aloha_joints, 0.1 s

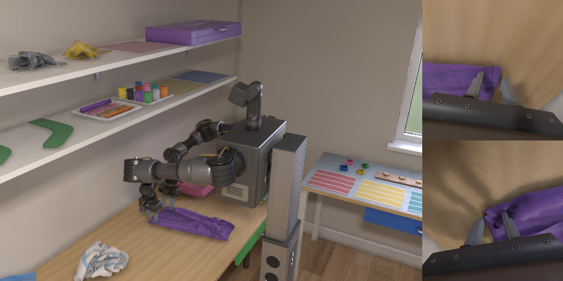R joints 76 13 -108 79 -55 -9 67, 539 -70 24, 7 18 -98, -100 4 -7, 40. L joints 81 10 -117 78 -49 -3 67, 545 63 26, 6 -18 -98, 100 -4 7, 39. Torso joints 775. Base. Camera -473 1421 1152, 42 -82 -38, -89 -46 2
[1.406, 0.167, -2.045, 1.365, -0.861, -0.055, 1.166, 0.35, 1.327, 0.223, -1.891, 1.386, -0.968, -0.161, 1.167, 0.36, 0.775, 0.000, 0.000, 0.000]

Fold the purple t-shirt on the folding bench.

[1.398, 0.163, -2.048, 1.352, -0.857, -0.054, 1.158, 0.39, 1.319, 0.222, -1.894, 1.379, -0.959, -0.165, 1.159, 0.36, 0.775, 0.000, 0.000, 0.000]
